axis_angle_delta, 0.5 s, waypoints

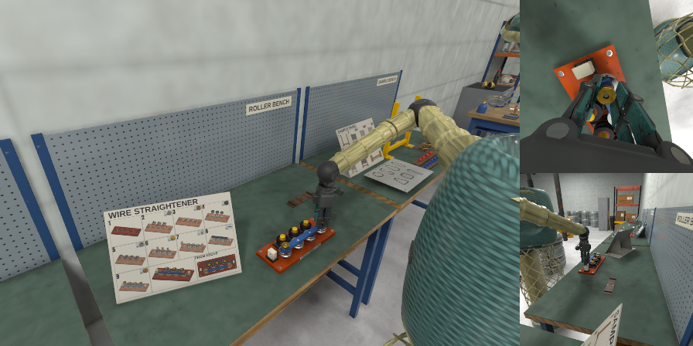R 494 -368 87, -1 0 -100, -52 86 0, 26. Base. Camera 290 603 808, 41 -79 -46, -88 -47 2

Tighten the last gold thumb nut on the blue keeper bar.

position: 0.0 0.1 -0.1; rotation: -0.01 0.00 -1.00 51.6; gripper: 1.6
base: 0.0 0.0 0.0
